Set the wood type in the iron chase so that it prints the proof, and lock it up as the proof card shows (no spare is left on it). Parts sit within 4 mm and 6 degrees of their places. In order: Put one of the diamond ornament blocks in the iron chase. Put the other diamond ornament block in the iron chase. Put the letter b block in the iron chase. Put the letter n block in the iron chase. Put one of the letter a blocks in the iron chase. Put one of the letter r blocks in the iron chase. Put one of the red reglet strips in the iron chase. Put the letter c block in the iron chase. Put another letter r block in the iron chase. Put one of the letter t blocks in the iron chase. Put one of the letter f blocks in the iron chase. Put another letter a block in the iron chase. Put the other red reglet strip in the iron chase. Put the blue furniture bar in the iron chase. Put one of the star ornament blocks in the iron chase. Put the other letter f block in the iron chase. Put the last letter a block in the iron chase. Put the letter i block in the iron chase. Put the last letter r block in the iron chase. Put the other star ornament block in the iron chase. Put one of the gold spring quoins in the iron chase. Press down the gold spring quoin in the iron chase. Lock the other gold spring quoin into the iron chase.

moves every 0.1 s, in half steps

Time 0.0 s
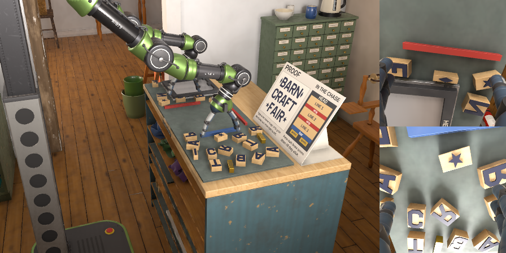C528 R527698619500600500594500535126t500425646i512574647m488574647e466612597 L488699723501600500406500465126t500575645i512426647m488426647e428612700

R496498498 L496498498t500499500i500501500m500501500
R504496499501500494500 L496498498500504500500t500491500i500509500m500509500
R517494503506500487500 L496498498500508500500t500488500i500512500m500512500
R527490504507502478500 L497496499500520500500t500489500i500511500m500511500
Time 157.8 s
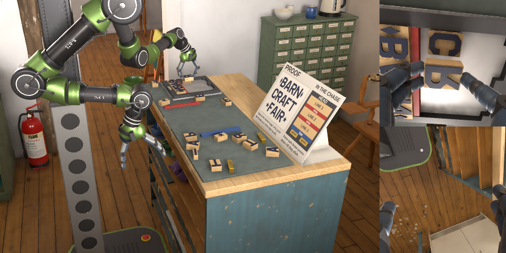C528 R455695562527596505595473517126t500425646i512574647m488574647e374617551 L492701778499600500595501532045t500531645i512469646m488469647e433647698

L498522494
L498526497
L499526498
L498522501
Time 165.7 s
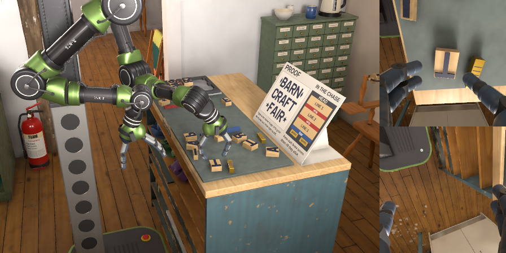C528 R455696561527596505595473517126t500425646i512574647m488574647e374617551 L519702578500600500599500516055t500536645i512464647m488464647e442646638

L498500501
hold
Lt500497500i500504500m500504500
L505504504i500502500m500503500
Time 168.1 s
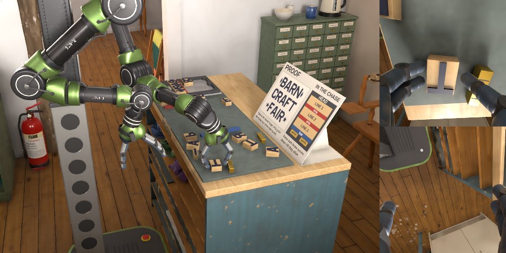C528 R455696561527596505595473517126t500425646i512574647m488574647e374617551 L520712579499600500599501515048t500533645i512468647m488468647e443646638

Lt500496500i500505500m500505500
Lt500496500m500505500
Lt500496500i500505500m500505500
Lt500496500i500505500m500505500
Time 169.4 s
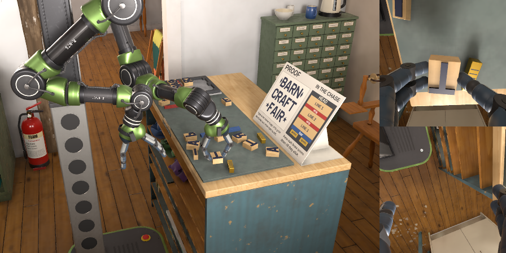C528 R455696561527596505595473517126t500425646i512574647m488574647e374617551 L520702579501600499598499519034t500526645i512475647m488475647e442646639

L495466503483452485500
L496466508478430485500
L495468518475412488500
L495468532472402490500
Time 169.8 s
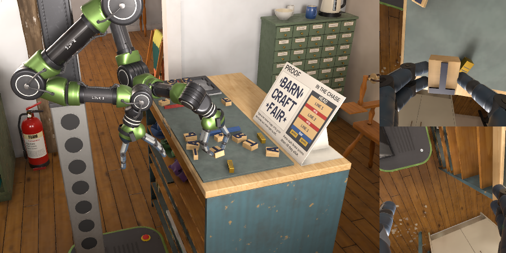C528 R455696561527596505595473517126t500425646i512574647m488574647e374617551 L520697580512599489585496553034t500526645i512475647m488475647e440648640

L496470548468398492500
L496470570464398493500
L492470589461398492500
L490472602457400493500
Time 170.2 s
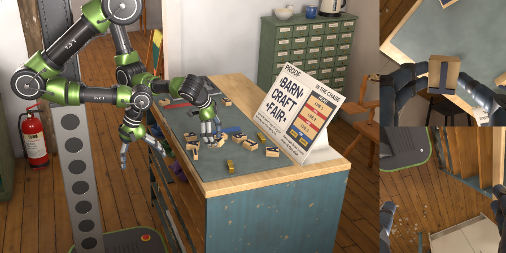C528 R455696561527596505595473517126t500425646i512574647m488574647e374617551 L520692588524595481547506588034t500526645i512475647m488475647e437650645

L490476605454402492500
L490480605450404492500
L487484604447406492500
L486486603446408495500
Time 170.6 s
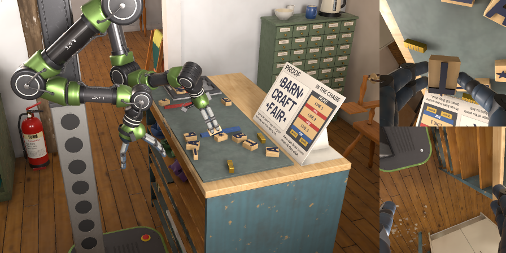C528 R455696562527596505595473517126t500425646i512574647m488574647e374617551 L518688607545585473486536592034t500527645i512475647m488475647e429653656

L486488603446408497500
L489488600446410502500
L489492600449410507500
L491494599450412511500
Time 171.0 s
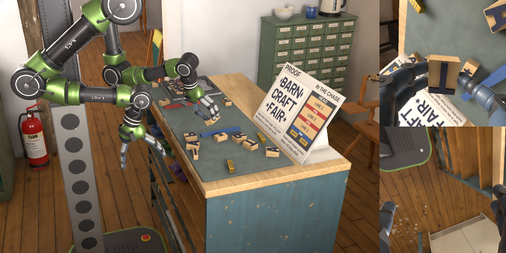C528 R455695562527596505595473517126t500425646i512574647m488574647e374617551 L517686625559577475445560557034t500527645i512475647m488475647e419654664

L493498598451414513500
L493498598451414513500
L493498598451414513500
L494498600452412515500
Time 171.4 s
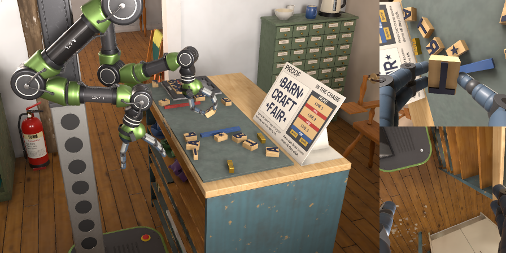C528 R455695562527596505595473517126t500425646i512574647m488574647e374617551 L516685642563576484423564504034t500527645i512475647m488475647e413655667

L492498601452412515500
L495500601456412520500
L495504601456410524500
L497506600458408527500
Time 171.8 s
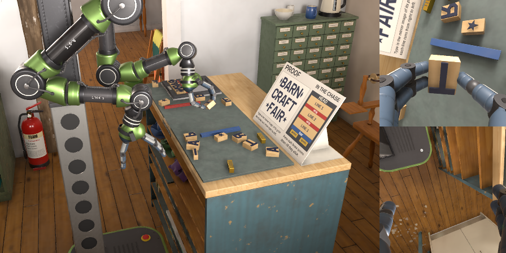C528 R455695562527596505595473517126t500425646i512574647m488574647e374617551 L515685659560580496430549448034t500527645i512475647m488475647e411654666

L494506600460406531500
L496506599462404532500
L496506599463404531500
L496508599465402528500
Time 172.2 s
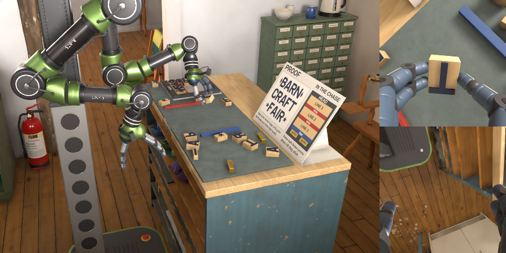C528 R455695562527596505595473517126t500425646i512574647m488574647e374617551 L514687677543590505465522409034t500526645i512475647m488475647e416655666

L496510599468402524500
L496514599474410522500
L494520600479424523500
L493522598487444523500
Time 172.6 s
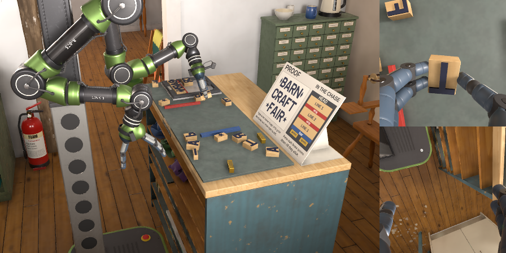C528 R455695562527596505595473517126t500425646i512574647m488574647e374617551 L512689694526596507516503401034t500526645i512475647m488475647e421654669

L494524597491462523500
L494524597494478520500
L494524597496490519500
L493522588496498519500
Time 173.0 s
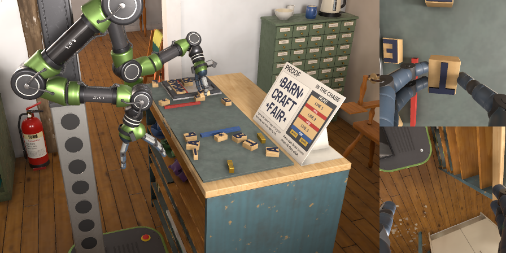C528 R455695562527596505595473517126t500425646i512574647m488574647e374617551 L511694710512599506532501405034t500526645i512475647m488475647e429653676

L495522573495500518500
L496522553494500516500
L500522536494500516500
L499516520
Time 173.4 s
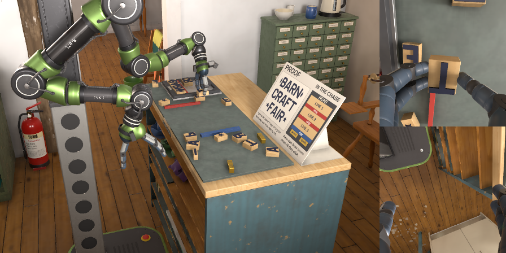C528 R455695562527596505595473517126t500425646i512574647m488574647e374617551 L511698721502600502532501405034t500526645i512475647m488475647e437650683

hold
hold
L499498498500500500500
hold
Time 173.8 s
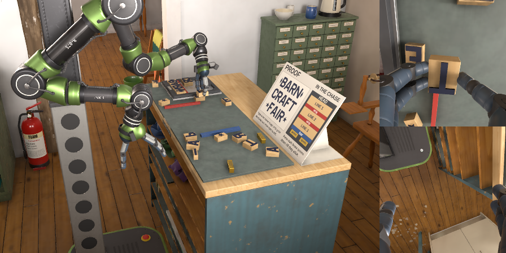C528 R455695562527596505595473517126t500425646i512574647m488574647e374617551 L510699722500600501532501405034t500526645i512475647m488475647e438650684

hold
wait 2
L501498497
L501498494
hold
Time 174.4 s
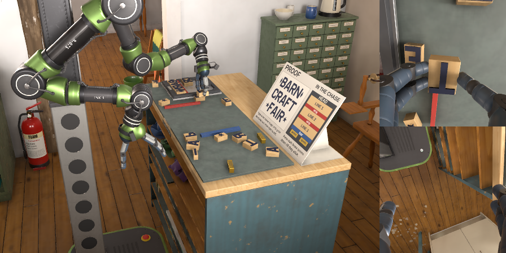C528 R455695562527596505595473517126t500425646i512574647m488574647e374617551 L511699722500600501532501405034t500526645i512475647m488475647e438650684

hold
hold
hold
Lt500490498m500510497 B500503500
B500513500
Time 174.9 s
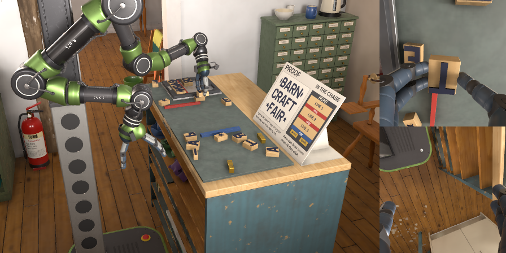C528 R455695562527596505595473517126t500425646i512574647m488574647e374617551 L511699722500600501532501405034t500527645i512475647m488475647e438650685

B501527500
B502540499
L494504513497500499500 B502548499
B502550499
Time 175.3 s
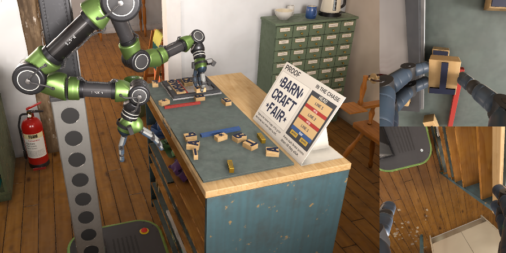C528 R451696576526596505595473517126t500425646i512574647m488574647e369617566 L507699737500600501532501405034t500527645i512475647m488476647e434650700

B502546500
B501537500
B501525500
hold
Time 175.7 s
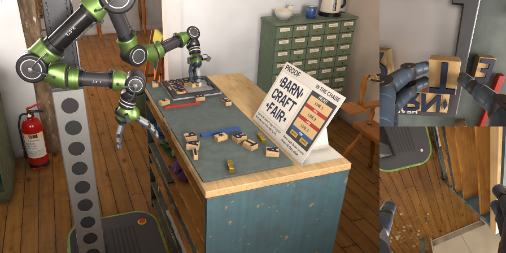C528 R446695595527596504595473517126t500425646i512574647m488574647e365618584 L502700755500600500532500405034t500527645i512475647m488476647e430650716

hold
hold
hold
L497500507
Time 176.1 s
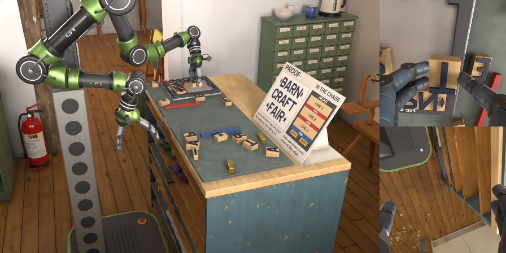C528 R447696593526596505595473517126t500425646i512574647m488574647e365618583 L503699752500600501532501405034t500527645i512475647m488476647e430650716

hold
hold
hold
hold
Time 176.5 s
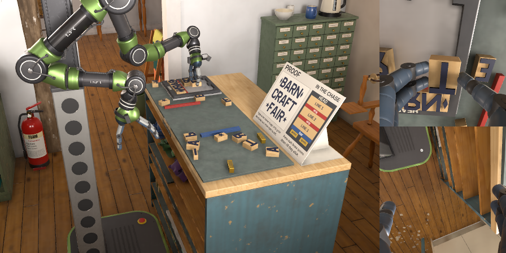C528 R446695594527596505595473517126t500425646i512574647m488574647e365617583 L502699754500600500532500405034t500527645i512475647m488476647e430650716

hold
L499506498
L498512501
L498512501
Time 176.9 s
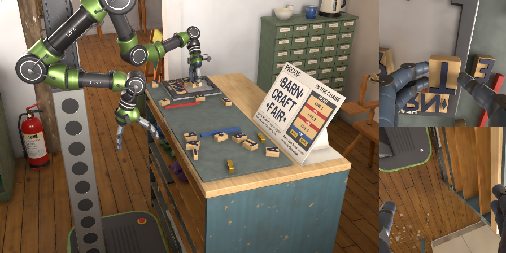C528 R446696593527596505595473517126t500425646i512574647m488574647e365617583 L502700754500600501532501405034t500527645i512475647m488476647e430650716

hold
hold
hold
hold
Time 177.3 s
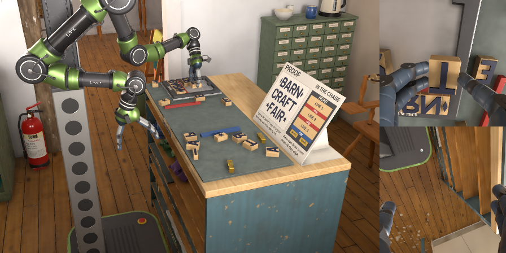C528 R446695594527596505595473517126t500425646i512574647m488574647e365617583 L502701754500600500532500405034t500527645i512475647m488476647e430650716

L492502498
L486506500502500499500
L486508500
L492510498
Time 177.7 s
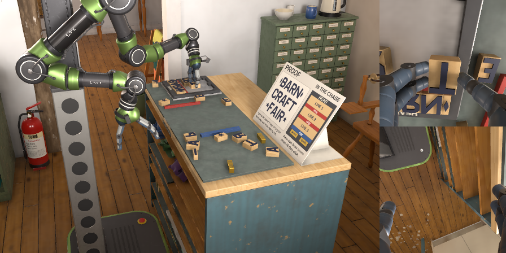C528 R446695594527596505595473517126t500425646i512574647m488574647e365617583 L501702754500600501532501405034t500527645i512475647m488476647e429650716

L496514498
L499520498
L499522498
L499520498
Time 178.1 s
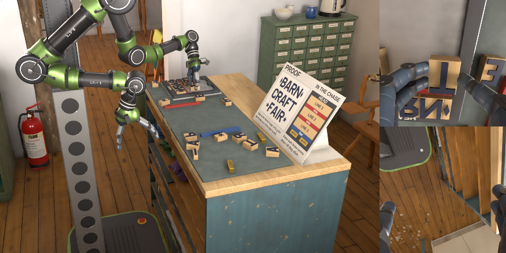C528 R446695594527596505595473517126t500425646i512574647m488574647e365617583 L501705754500600501532501405034t500527645i512475647m488476647e428650715

L501516497
L501514494
L501510494
hold
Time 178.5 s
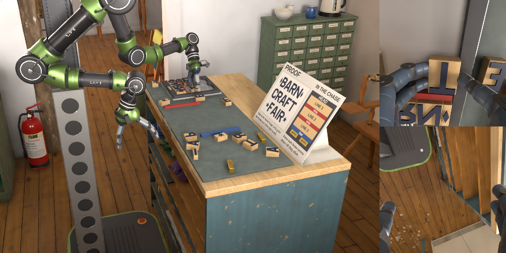C528 R446695594527596505595473517126t500425646i512574647m488574647e365617583 L501707753500600501532501405034t500527645i512475647m488476647e428650715

hold
hold
L500500500
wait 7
Lt500491498m500509498
Lt500495499i500504499m500504499
Lt500501500i500499500m500499500
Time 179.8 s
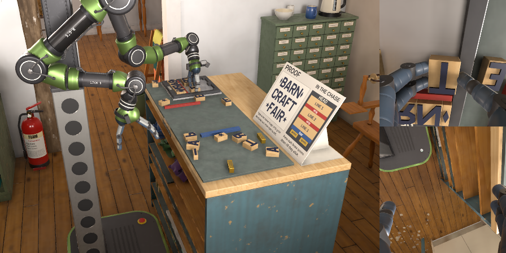C528 R446695594527596505595473517126t500425646i512574647m488574647e365617583 L501707753500600501532501405035t500527645i512475647m488475647e428650715

Lt500502500i500498500m500498500
Lt500503500i500497500m500498500
Lt500504500i500497500m500497500
hold
Lt500503500
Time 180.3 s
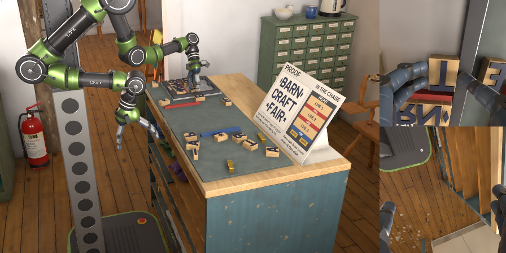C528 R446695594527596505595473517126t500425646i512574647m488574647e365617583 L501708753500600501532501405043t500530645i512471647m488471647e428650715

Lt500503500
L499494498
L499488496
L499474496t500500501i500499500m500499500
L499458498t500499501
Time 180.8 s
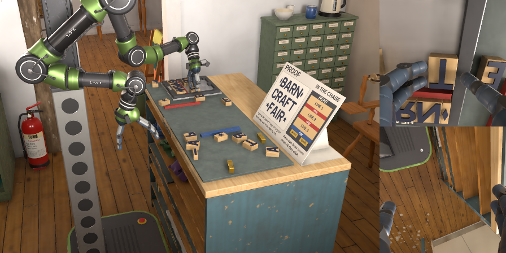C528 R446695594527596505595473517126t500425646i512574647m488574647e365617583 L501706753500600501532501405045t500533645i512470647m488471647e428651715

L499452498506504494500
L501452497511508483500t500499500
L503460491515516476500
L508462487518526473500
